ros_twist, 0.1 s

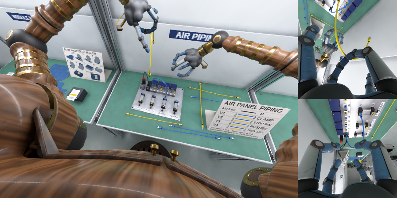R 706 -39 341, -3 58 -81, -68 58 44, 69, tips 0 -44 178, 45 0 178, 0 44 178, -45 0 179. L 701 157 574, 31 -53 -79, 16 85 -51, 0, tips 0 8 164, 116 0 176, -2 -8 164, -130 0 171. Base. Camera 103 18 873, 49 13 -86, 25 -97 0

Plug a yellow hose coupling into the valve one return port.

right_twist: {linear: {x: -0.004, y: 0.098, z: -0.001}, angular: {x: 0.00, y: 0.00, z: 0.00}}
right_gripper: {position: 0.069}
right_thumb: {thumb_x: 0.000, thumb_y: 0.000, thumb_z: 0.000}
right_index: {index_x: 0.000, index_y: 0.000, index_z: 0.000}
right_middle: {middle_x: 0.000, middle_y: 0.000, middle_z: 0.000}
right_ring: {ring_x: 0.000, ring_y: 0.000, ring_z: 0.000}
left_twist: {linear: {x: 0.083, y: -0.117, z: -0.001}, angular: {x: 0.03, y: -0.27, z: -0.69}}
left_gripper: {position: 0.000}
left_thumb: {thumb_x: 0.000, thumb_y: 0.000, thumb_z: 0.000}
left_index: {index_x: 0.000, index_y: 0.000, index_z: 0.000}
left_middle: {middle_x: 0.000, middle_y: 0.000, middle_z: 0.000}
left_ring: {ring_x: 0.000, ring_y: 0.000, ring_z: 0.000}
cmd_vel: {linear: {x: 0.000, y: 0.000}, angular: {z: 0.00}}
